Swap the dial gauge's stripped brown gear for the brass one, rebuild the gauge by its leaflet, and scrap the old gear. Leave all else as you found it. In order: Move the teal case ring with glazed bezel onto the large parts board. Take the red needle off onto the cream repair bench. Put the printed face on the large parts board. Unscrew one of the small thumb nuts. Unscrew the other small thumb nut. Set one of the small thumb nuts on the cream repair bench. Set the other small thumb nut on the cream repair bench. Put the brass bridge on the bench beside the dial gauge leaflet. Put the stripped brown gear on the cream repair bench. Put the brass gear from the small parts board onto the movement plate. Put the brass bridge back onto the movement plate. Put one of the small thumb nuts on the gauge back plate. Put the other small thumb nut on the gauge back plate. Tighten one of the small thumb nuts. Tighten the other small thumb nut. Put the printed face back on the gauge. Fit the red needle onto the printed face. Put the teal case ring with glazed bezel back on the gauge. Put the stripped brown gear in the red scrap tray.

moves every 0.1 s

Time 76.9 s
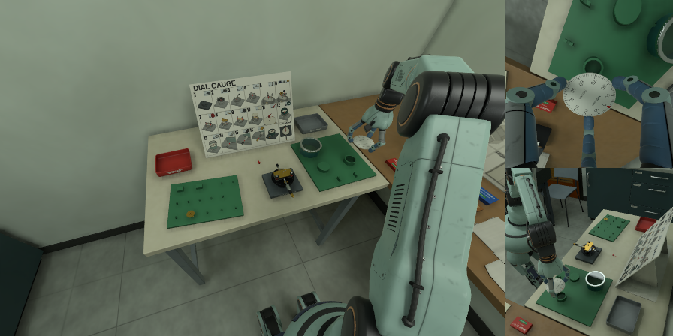C551 R603633393500600500472500596075t500456647i539523647m459523646e570546316 E483550

R496510497
R493520495500500501500
R491529493
R493534494
R495534496
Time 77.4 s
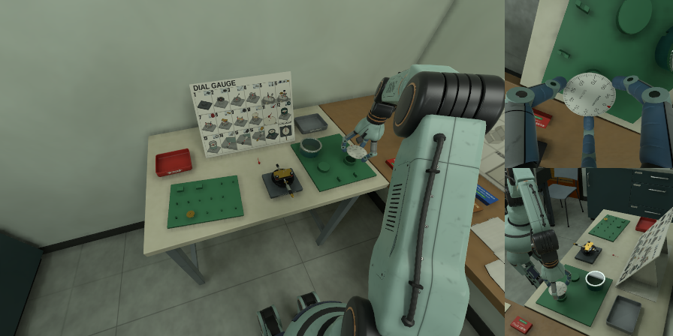C551 R600646390499600500472500596075t500456647i539523647m459523646e569548317 E483550

R498526499
R499518499
R500511499
R500508500
hold
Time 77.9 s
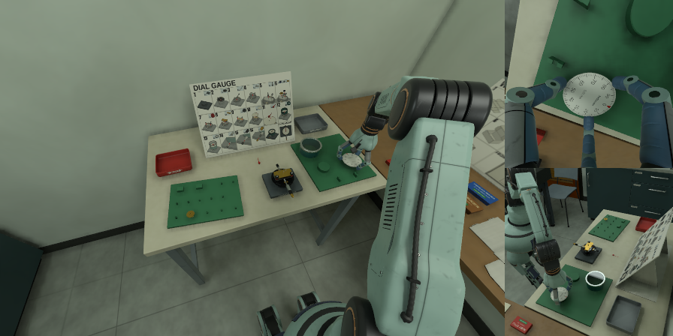C551 R599655389499600500472500596075t500456647i539523647m459523646e569551319 E483550

Rt500501500i497499500m503499500
Ri499500500m501500500
Rt500499500i501501500m499501500
Rt500497500i503502500m497501500
Rt500494500i505502500m495502500
Rt500491500i507504500m494504500
Ri505503500m497502500
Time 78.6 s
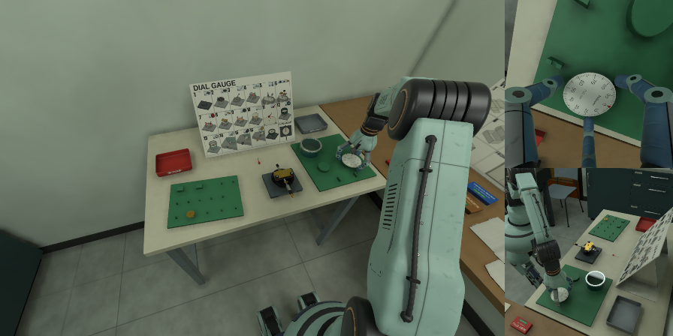C551 R599656389499600500472500596086t500450647i544525647m454526647e569551319 E483550

hold
hold
hold
R500493500
R500484500
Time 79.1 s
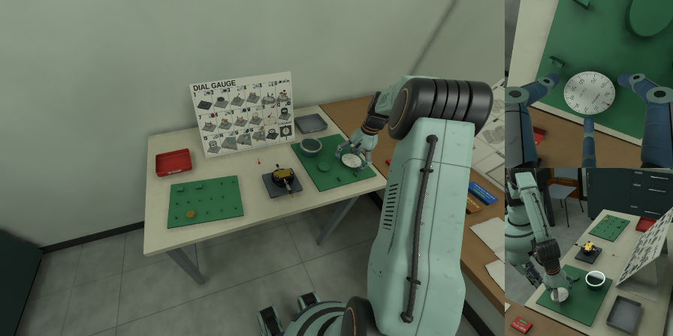C551 R599653389499600500472500596092t500446647i547527647m453527647e569551319 E483550

R500471500
R499461499500501500500
R493462497500507500500
R484469495500515500500t500506500i495497500m505497500
R472482491500527499500t500512500i490494500m510494500
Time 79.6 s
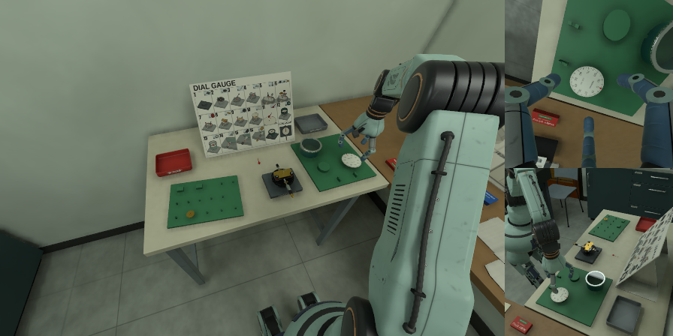C551 R594636388499600501488499599086t500449647i544526647m456525647e566542313 E483550

R462492487500538499500t500511500i490494500m510494500
R454497483500545499500m506497500
R451499481501548500500t500506499i492495499m508495499
R451500482501548500500t500504500i496498500m504498500
R452500482501547500500t500508498i492495498m508495498
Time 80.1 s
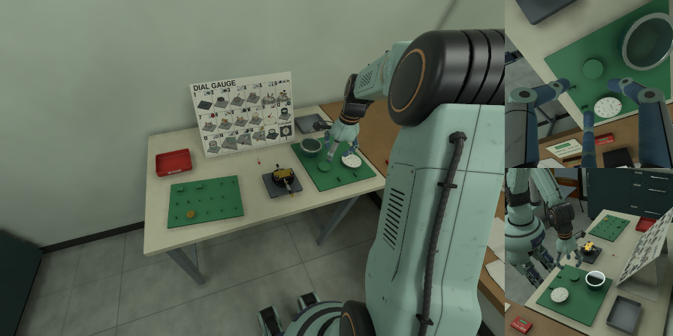C551 R569635379502600502568497574060t500462647i533519647m467519646e553530304 E483550

R453500482502547500500t500515496i482490494m517490495
R452500483502549500500t500499500i501501500m499501500
R452499483502549501500m494504502
R452499484503548501500
R452500483503548501500
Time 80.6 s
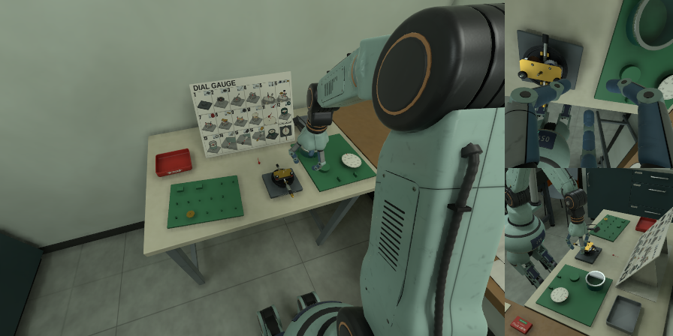C551 R543635369505600504600495491058t500462646i532519646m468518646e542524295 E483550

R452500483503547501500
R453500484503546501500
R456501484503544501500
R465503486502536501500
R475505490502526501500
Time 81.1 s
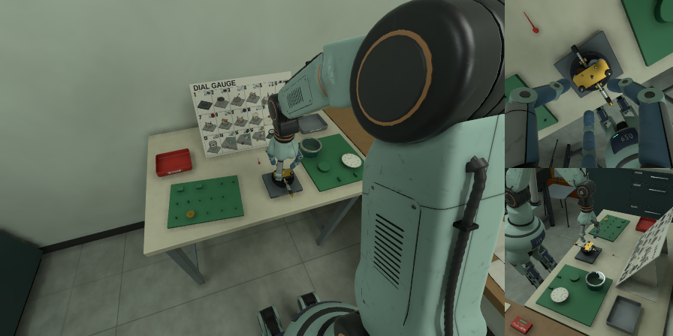C551 R520636361508600505566499425059t500462646i532519646m468519646e534521291 E483550

R487509495501514501500
R496510499
R500507500
hold
hold
hold
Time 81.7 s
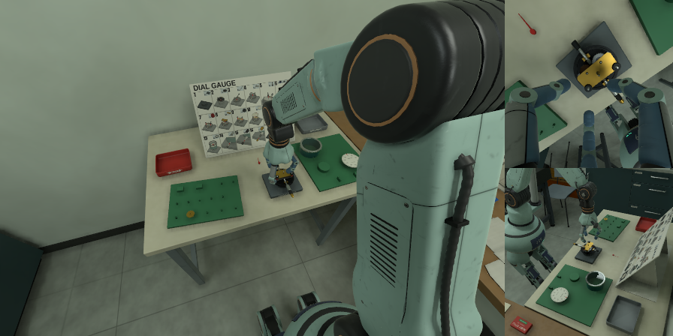C551 R518639360507600505560499420059t500462646i532519646m468519646e532522292 E483550

Rt500511500i490494500m510494500
R500501501
Rt500511500i490494500m510494500
R500502500i496497500m504498500
R500502500t500506498i493496497m508496497
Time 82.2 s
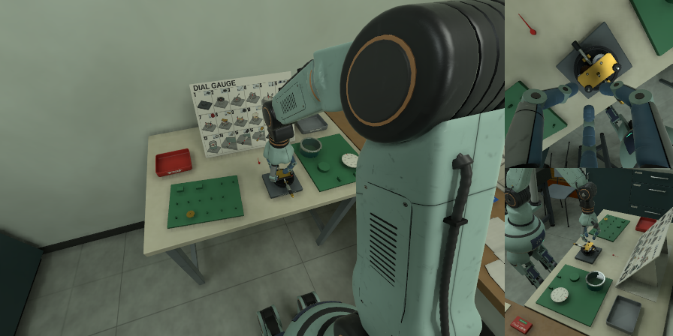C551 R518639360507600505560499420035t500475646i522513646m478513647e532523292 E483550

R500502500t500504500i497498500m504498500
R500502500t500503501i497498501m503498501
Rt500502501
Rt500505498i493496497m507495497
Rt500513494i484491491m516490491
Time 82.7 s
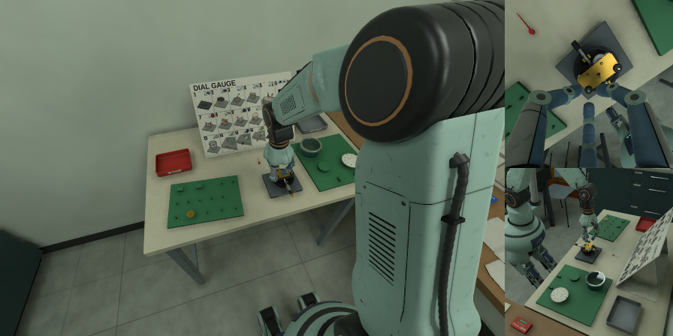C551 R518640360507600505560499420022t500481646i517510646m484509646e532523292 E483550

Rt500502500i497498499m504498499
Rt500505498i493496497m507496497
Rt500497502i503502503m497502503
R500501500t500496503i506504504m493504504
R500505500t500495503
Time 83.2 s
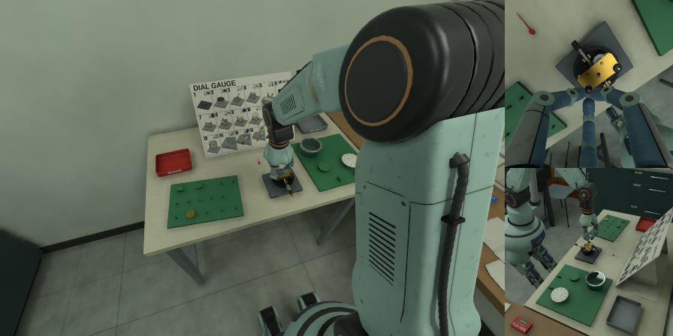C551 R518640360507600505560500420010t500485645i511506644m490506644e532523293 E483550

R500509500
R500509500
R500507500
hold
hold
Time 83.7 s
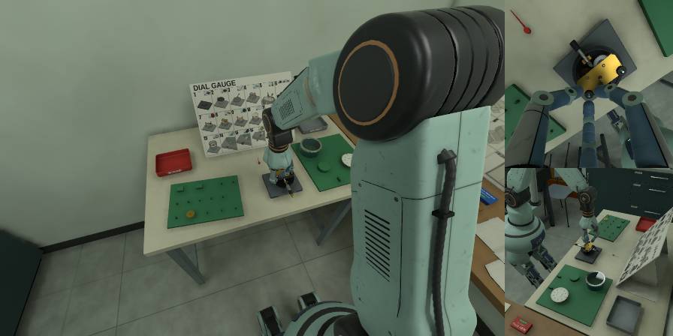C551 R518644360507600505560500420019t500482646i515509646m485509647e532524294 E483550

hold
Rt500505500i496497500m505498500
hold
Rt500505500i496497500m505497500
Rt500505500i496498500m505497500
Rt500505500i495498500m501499500
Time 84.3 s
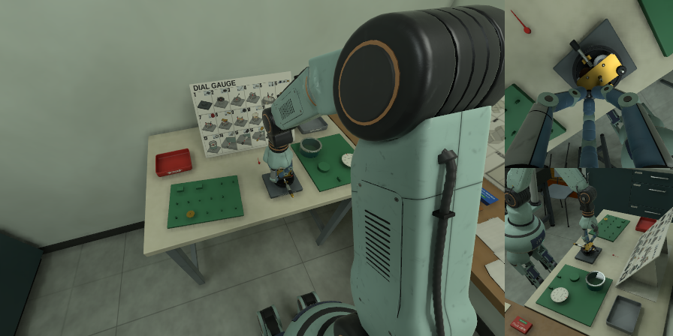C551 R518644360507600505560500420009t500488647i511506647m489507647e532524294 E483550

Rt500502499i497498498m504497498
Rt500504497i494496496m508495495
hold
Rm506496496
Ri496498498
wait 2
R500502500498476499500m504498499
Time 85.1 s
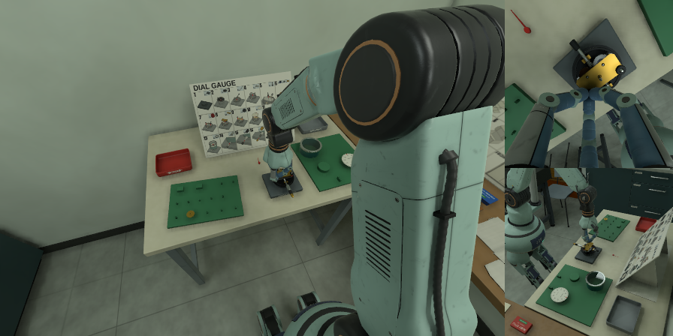C551 R518644360507600505560499420002t500491645i508505645m493505645e532524294 E483550

R500502500497451498500i496498498m504497498
R500502501496441497500
R500502501496440497500
R500502500496441497500
R500502500496441497500
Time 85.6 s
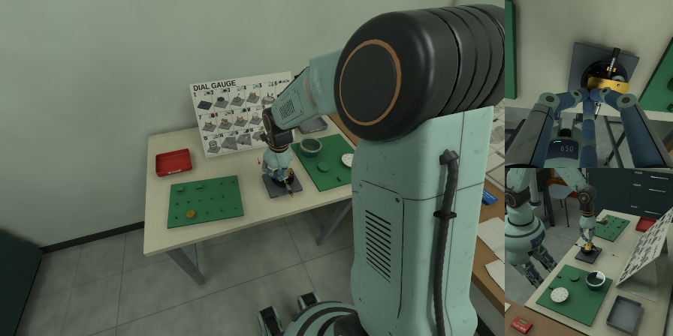C551 R518644360507600505599492509002t500491645i507506645m493504645e532524294 E483550

R500502500495440497500
R500502500495440497500
R500502500495440497500
R500502500495439497500
R500502500496440497500
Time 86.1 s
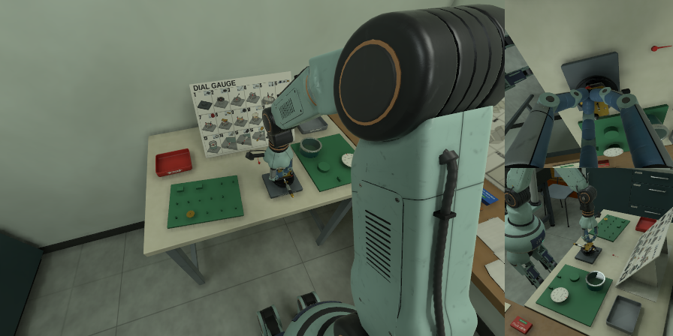C551 R518644360507600505534493594002t500491645i507506645m493503645e532524294 E483550

R500502500496441497500
R500502499495441497500
R500502499495440497500
R500502500495440497500
R501502500496440497500
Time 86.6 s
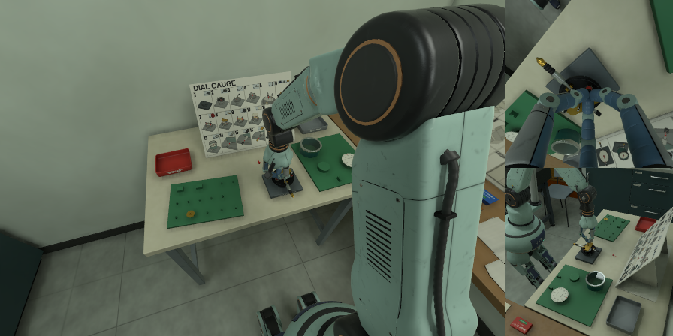C551 R518643360507600505432501573001t500491645i507506645m492503645e532524294 E483550

R501502499496440497500
R501502499496441496500
R501502500495441496500
R501502500495441496500
R501502500496439497500
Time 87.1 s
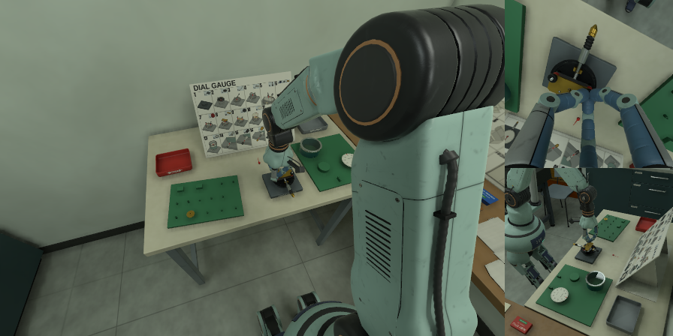C551 R518643360507600505405508471001t500492645i507505645m493503645e532524294 E483550

R501502500496440497500
R501502500496441497500
R500502500496448497500
R500501501499489499500t500499500i500499499m501501499
R500500501502534502500t500494501i504501501m496503501
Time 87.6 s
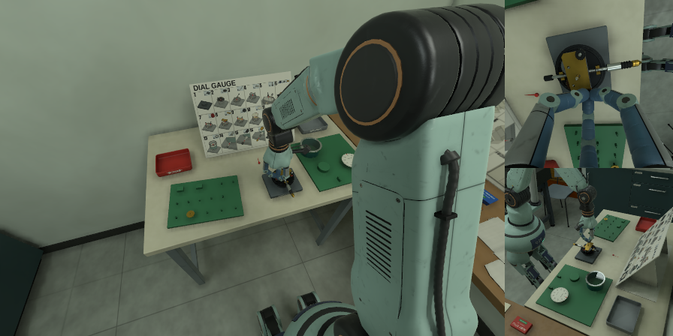C551 R518643360507600505455508411001t500492645i508505645m493503645e532524294 E483550

R500499501504554503500t500492502i507503502m493505502
R500498500504558502500t500493502m493505502
R500497500504560503500m495503501
R500498500504559503500i502501500m498501500
R500499500504559503500
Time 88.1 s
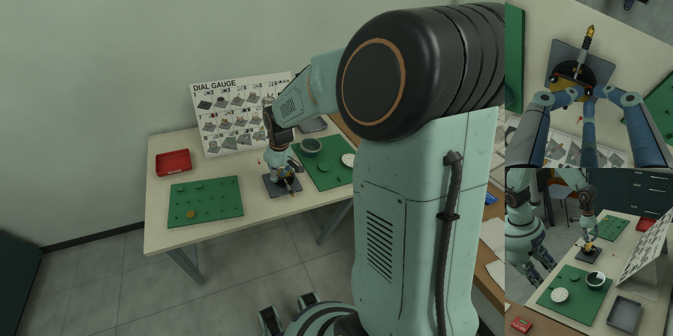C551 R518642360507600505400507498017t500483647i514508647m485508646e532524294 E483550

R500500500504558503500
R500500500505559503500
R500500500504559503500
R500500500504559503500
R500500501504559503500
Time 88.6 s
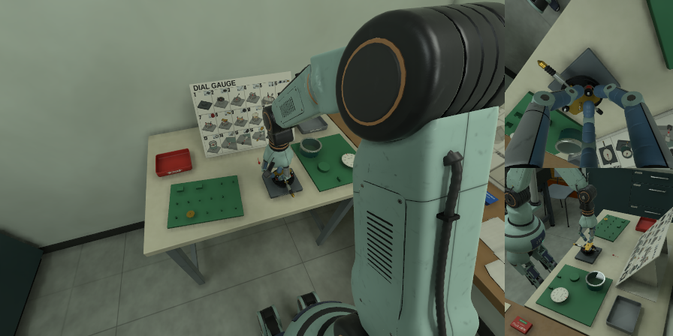C551 R518642360507600505453499588017t500483647i515508646m485508646e532524293 E483550

R500500500504559503500
R500500500504559503500
R500500500505559503500
R500500500505560503500
R500501500504559503500
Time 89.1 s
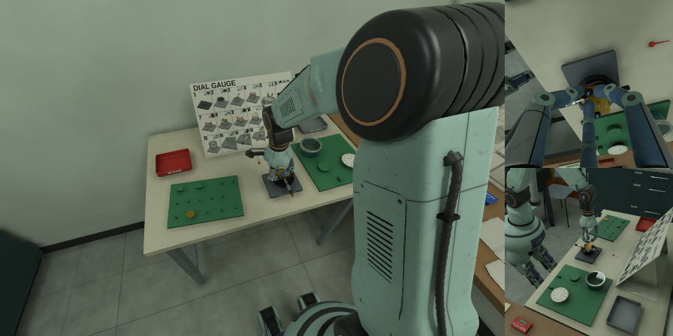C551 R518642360507600505559491580018t500483647i515508646m485508646e532523293 E483550

R500502500504558503500
R500503500504558503500
R500503500504559503500
R500502500504559503500
R500502500505558503500t500505500i496498500m504498500
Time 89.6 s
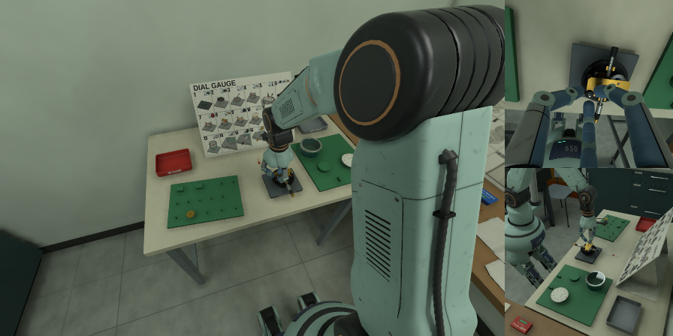C551 R518644360507600505598494482018t500483647i515508646m485508646e532524294 E483550

R500501499505559503500
R500500499504556503500t500506500i496498500m504498500
R500500500502534501500t500506500i495497500m504497500
R500501500500511500500t500501500i500500499m504497500
R500501500500502500500t500502499i498499499m501499499
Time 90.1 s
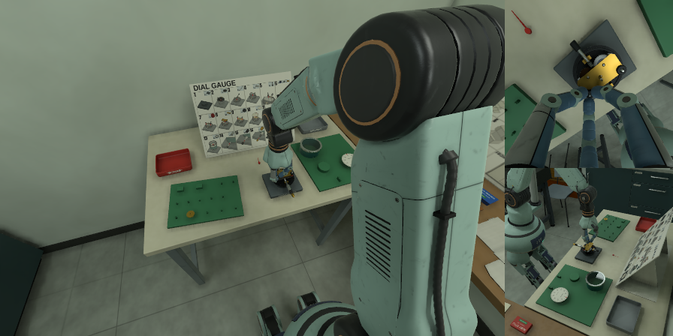C551 R518644360507600505560500420007t500489648i511506647m490506647e532524294 E483550

Rt500505497i493496496m505497497
Rt500507497i492496496m506497496
R500501500499496500500t500504498i495497498m504498498
R500501500498475499500t500504498m504498498
R500501500497453497500t500504498i496498498
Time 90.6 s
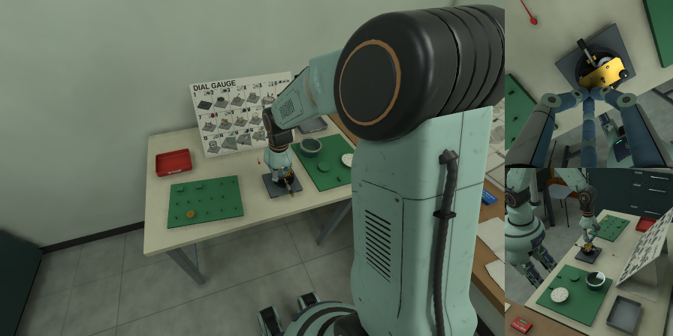C551 R518644360507600505578498437003t500491646i509506646m491505646e532524294 E483550

R500502500496442497500i495497498m504498498
R500502500495440497500m505498498
R501502500495440497500i497496498
R500502500495440497500
R500502500496440497500i496497498
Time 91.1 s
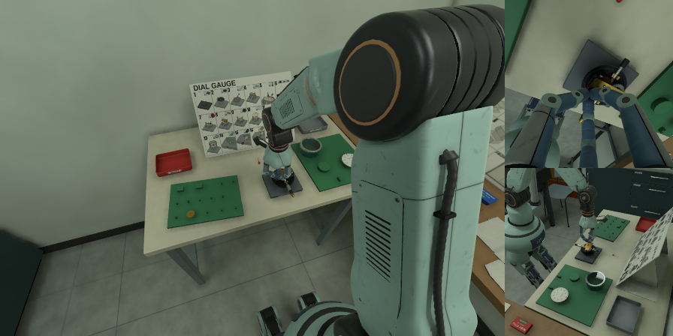C551 R518643360508600505591491541002t500492646i508505645m492504646e532524294 E483550

R500502500496439497500
R500502500495440497500
R500503501495441497500
R500503500495440497500
R500502500495440497500
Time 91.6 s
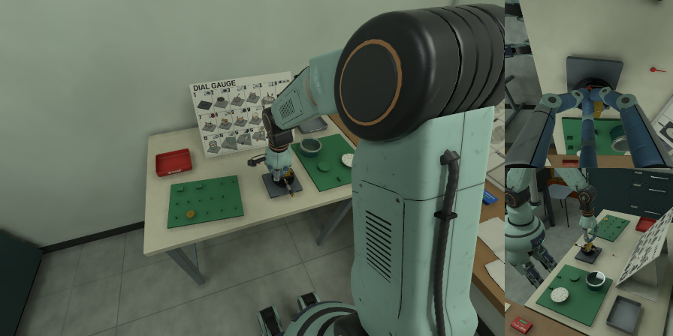C551 R518643360507600505503495600002t500492646i507506645m491503646e532524294 E483550

R500503500495439497500
R500503500496440497500
R500503500496439497500
R500503500495440497500
R500503500495440497500
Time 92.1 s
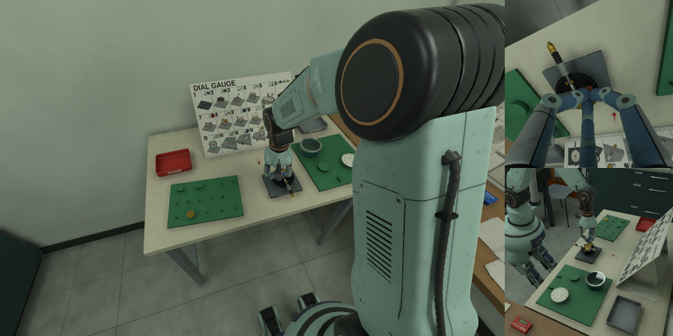C551 R518643360507600505411504546001t500492646i507505645m491503646e532524294 E483550

R500503500496441497500
R500503500496441497500
R500503500495440496500
R500503500495439496500
R499503500496440497500
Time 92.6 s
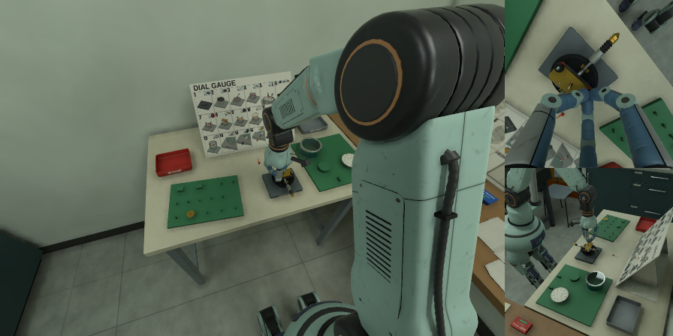C551 R518643360507600505420509440001t500492646i507505645m492503645e532524294 E483550

R500503500496441497500
R500503500496449497500t500503499
R500502500499490499500t500500499i499499499m502501499
R500500500502533502500t500495500i503502500m497504500
R500499500504554503500t500491501i507504501m494505501
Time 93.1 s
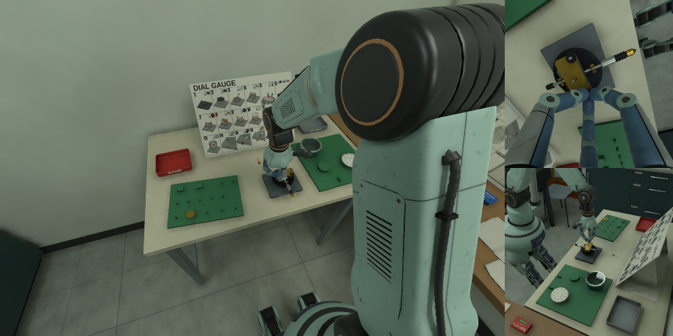C551 R518643360507600505431508428005t500490645i509505645m491505645e532524294 E483550

R500498500504558503500t500491502i507504502m494504502
R500498500504559503500t500495501
R500499500504558503500
R500499500504559503500i501500500
R500499500504560503500
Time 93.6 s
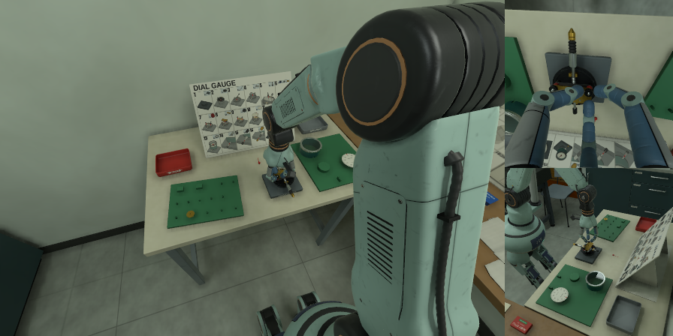C551 R518642360507600505405505530017t500483647i515508647m486508647e532523293 E483550

R500500500504560503500
R500500501504558503500
R500500501504559503500
R500500500505560503500
R500500500505559503500
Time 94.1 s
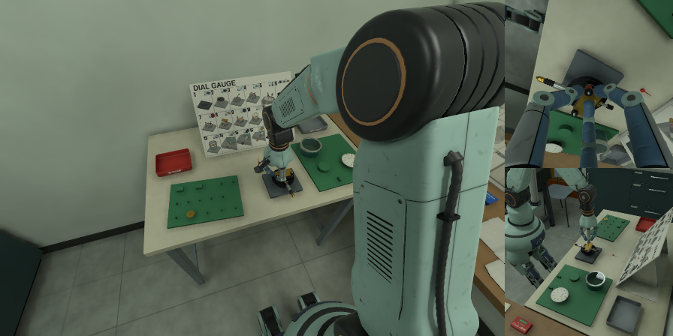C551 R518642360507600505485496599017t500483647i515508647m486508647e532523293 E483550

R500500500504558503500
R500500500504558503500
R500500500504559503500
R500501500504559503500
R500502500504558503500
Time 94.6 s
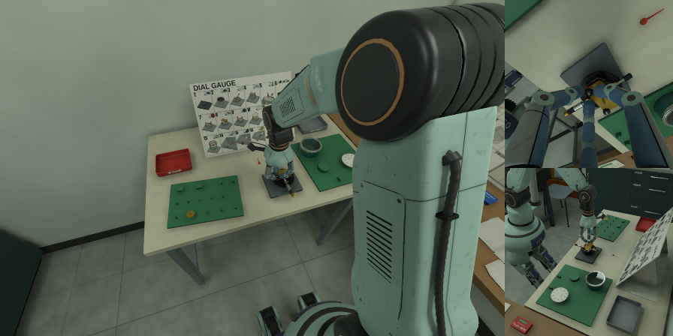C551 R518643360507600505581491557017t500483647i515508647m486508647e532524294 E483550

R500503500505559503500
R500503500505560503500
R500502500504559503500
R500502499504559503500t500505500i495498500m505497500
R500501500504559503500
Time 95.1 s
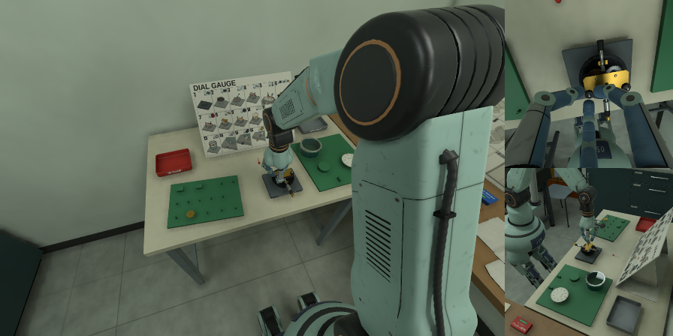C551 R518644360507600505587496451013t500485647i513507647m488507647e532524294 E483550

R500500500504556503500t500505500i495497500m505497500
R500500500503534501500t500505500i495497500m501499500
R500501500501513500500t500502499i497499498m503498498
Rt500504497i493497496m508495495
Rt500505497i493497495
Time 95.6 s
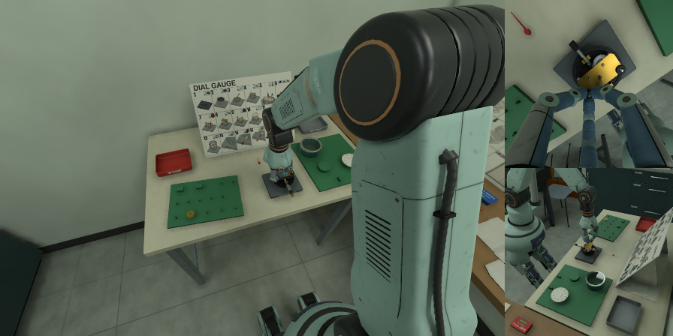C551 R518644360507600505559500419007t500489646i510505647m490506647e532524294 E483550

R500500500500495500500
R500500500498475499500t500504498i494498497m506496497
R500501500496453497500
R500502500496443497500i496498498m505498498
R500502500496439497500
